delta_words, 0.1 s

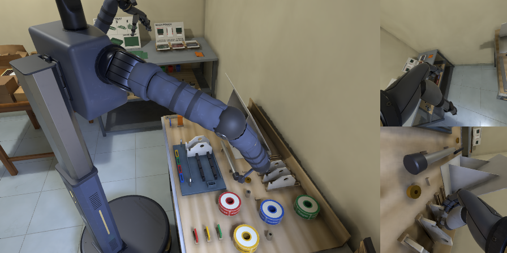R 338 834 750, 63 76 15, -31 8 95, 17, tips 15 30 124, 21 63 125, 4 63 125, -12 63 121, -28 65 110. L -268 409 1356, 0 100 0, -67 0 -75, 96, tips 15 12 123, 21 -106 124, 4 -106 125, -13 -107 122, -28 -104 102. Base. Camera 891, 0 62 79, 100 1 0

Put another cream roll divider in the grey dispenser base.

R right 0 close 6t500505500i500496500m500496500r500496500l500494500 L right 0 B500500500
